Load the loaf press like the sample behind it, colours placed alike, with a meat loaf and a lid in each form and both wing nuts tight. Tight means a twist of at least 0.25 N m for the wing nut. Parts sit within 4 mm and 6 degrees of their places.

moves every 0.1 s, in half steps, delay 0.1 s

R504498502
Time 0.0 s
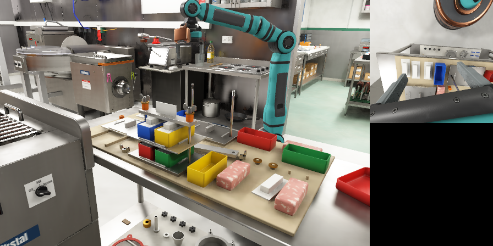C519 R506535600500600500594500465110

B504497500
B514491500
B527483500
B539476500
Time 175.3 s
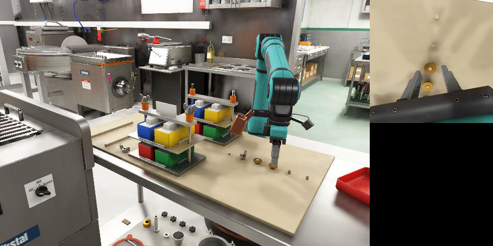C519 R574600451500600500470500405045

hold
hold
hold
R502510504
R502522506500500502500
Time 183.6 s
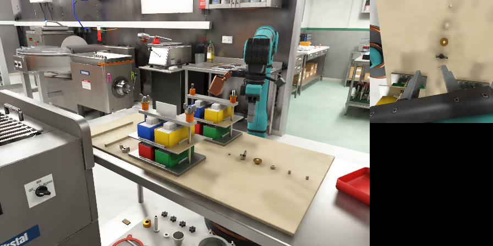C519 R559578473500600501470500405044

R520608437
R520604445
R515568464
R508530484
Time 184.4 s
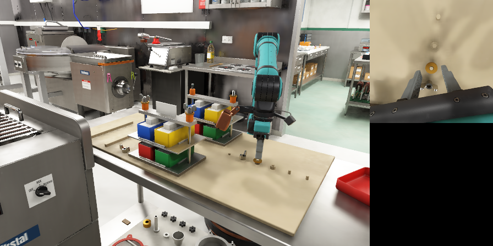C519 R564600460500600500470500405044

R498526502
R498534502
R500530500
R502516502
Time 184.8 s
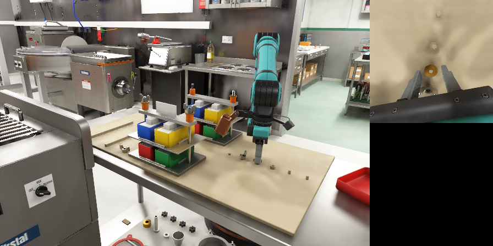C519 R563606460500600500470500405044

hold
R500498502
R500498502500500500460
R500498502500500500460
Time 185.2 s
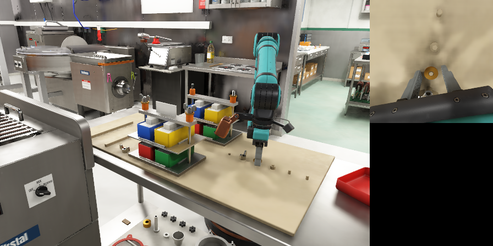C519 R563607460500600500470500405043

R500498502500500500460
R500496502498500500490
R500498502500500500490
R500496502500500500490
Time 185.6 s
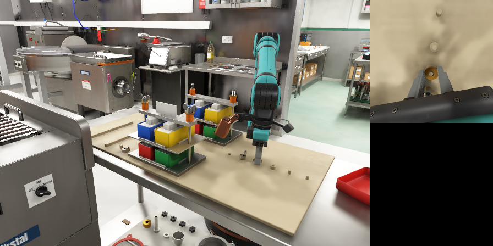C519 R563607460500600500470500405027

hold
hold
hold
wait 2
R500466502
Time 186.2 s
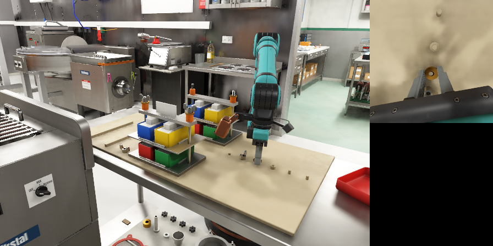C519 R563606460500600500470500405027

R496432506
R483404521
R471402543
R458410561
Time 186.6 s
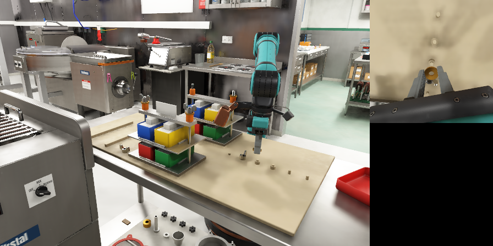C519 R562594462500600500470500405027

R452420573
R445430580
R443432584
R443432586
